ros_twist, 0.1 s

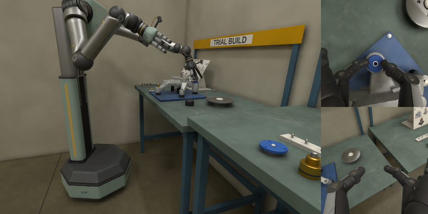R 609 -399 1118, 85 -4 -53, -6 -100 -1, 40, tips 0 -30 144, 23 103 129, 0 28 146, -23 99 133. L 810 70 903, 36 -17 -92, -39 -92 2, 22, tips 0 21 143, 23 -97 134, 0 -19 145, -23 -98 133. Base. Camera 613 -1343 1088, -5 96 -28, 100 6 1

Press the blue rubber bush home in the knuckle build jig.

right_twist: {linear: {x: 0.000, y: 0.000, z: 0.000}, angular: {x: 0.00, y: 0.00, z: 0.00}}
right_gripper: {position: 0.041}
right_thumb: {thumb_x: 0.000, thumb_y: 0.000, thumb_z: 0.000}
right_index: {index_x: 0.000, index_y: 0.000, index_z: 0.000}
right_middle: {middle_x: 0.000, middle_y: 0.000, middle_z: 0.000}
right_ring: {ring_x: 0.000, ring_y: 0.000, ring_z: 0.000}
left_twist: {linear: {x: 0.000, y: 0.000, z: 0.000}, angular: {x: 0.00, y: 0.00, z: 0.00}}
left_gripper: {position: 0.008}
left_thumb: {thumb_x: 0.000, thumb_y: 0.000, thumb_z: 0.000}
left_index: {index_x: 0.000, index_y: 0.000, index_z: 0.000}
left_middle: {middle_x: 0.000, middle_y: 0.000, middle_z: 0.000}
left_ring: {ring_x: 0.000, ring_y: 0.000, ring_z: 0.000}
cmd_vel: {linear: {x: 0.000, y: 0.000}, angular: {z: 0.00}}
